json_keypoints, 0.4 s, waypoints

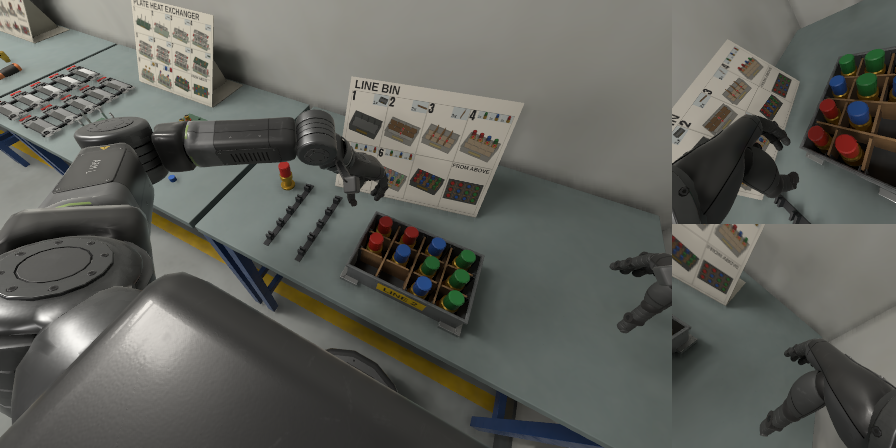R 425 -332 1025, 0 0 -100, 100 1 0, 96, tips 15 -12 123, 21 106 124, 4 106 125, -13 107 122, -28 104 102. L 445 163 985, 0 -1 -100, -80 61 -1, 41, tips 15 -19 124, 24 -75 125, 7 -75 125, -10 -41 65, -21 -39 59. Base. Head 28 56. Camera 54 33 1476, 49 26 -83, 47 -88 0
{"right": {"points": [425.1, -332.0, 1145.4, 366.9, -332.0, 1025.4, 482.9, -331.1, 1025.3], "thumb": [15.0, -12.0, 123.1], "index": [21.1, 105.7, 124.2], "middle": [4.0, 106.2, 125.3], "ring": [-12.5, 106.7, 121.6], "little": [-28.2, 104.4, 102.2]}, "left": {"points": [444.1, 163.4, 1105.5, 420.2, 181.1, 985.2, 469.1, 143.9, 985.7], "thumb": [14.6, -18.6, 124.2], "index": [24.0, -74.9, 125.3], "middle": [6.7, -74.9, 124.8], "ring": [-10.1, -40.7, 65.4], "little": [-21.2, -39.4, 59.0]}, "base": [0.0, 0.0, 0.000], "head": [0.488, 0.976]}

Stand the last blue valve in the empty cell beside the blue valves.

{"right": {"points": [425.1, -331.6, 1145.6, 366.9, -331.7, 1025.6, 482.9, -330.8, 1025.5]}, "left": {"points": [522.8, 297.7, 1102.0, 493.0, 303.3, 981.9, 553.4, 292.3, 982.1], "thumb": [14.7, -17.8, 124.2], "index": [24.1, -75.0, 125.3], "middle": [6.7, -75.0, 124.8], "ring": [-10.1, -40.3, 65.8], "little": [-21.1, -39.4, 59.4]}, "base": [0.1, 0.0, 0.000]}
